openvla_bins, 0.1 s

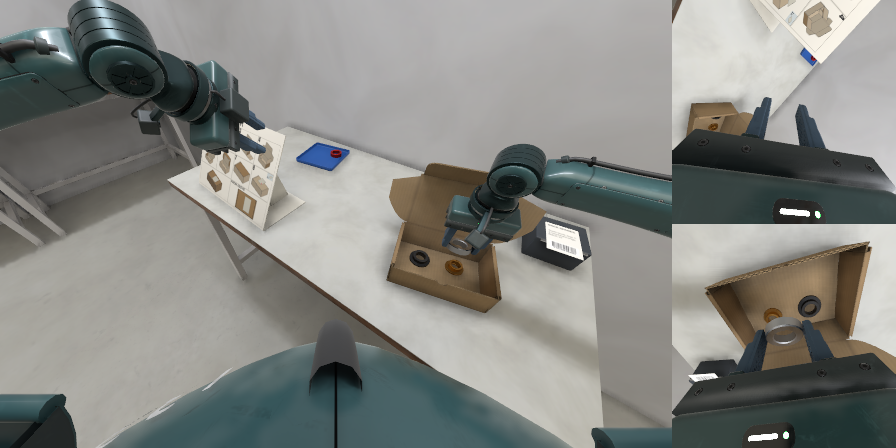R 276 45 497, 6 59 81, -93 -27 26, 50. L -147 -163 418, 30 2 95, -4 -100 3, 35. Base. Head 0 45. Camera 530, 0 -71 -71

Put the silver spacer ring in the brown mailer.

115 137 138 127 128 128 93 128 128 128 128 128 128 82 128 128 128 128 128
